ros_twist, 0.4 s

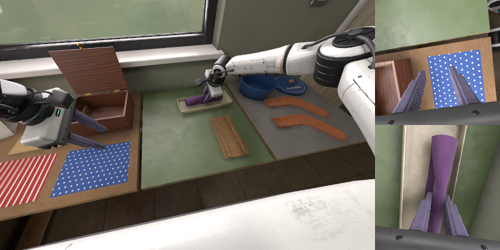R 681 -212 30, 42 4 -91, 90 8 42, 23. L 411 229 151, 21 -17 -96, -98 -3 -21, 50. Base. Head -10 52. Camera 144 -13 499, 61 -11 -79, -17 -98 0

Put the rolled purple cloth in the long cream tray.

right_twist: {linear: {x: 0.002, y: 0.001, z: -0.011}, angular: {x: 0.01, y: -0.08, z: 0.00}}
right_gripper: {position: 0.021}
left_twist: {linear: {x: 0.000, y: 0.000, z: 0.000}, angular: {x: 0.00, y: 0.00, z: 0.00}}
left_gripper: {position: 0.050}
cmd_vel: {linear: {x: 0.000, y: 0.000}, angular: {z: 0.000}}
head: {pan: 0.00, tilt: 0.00}
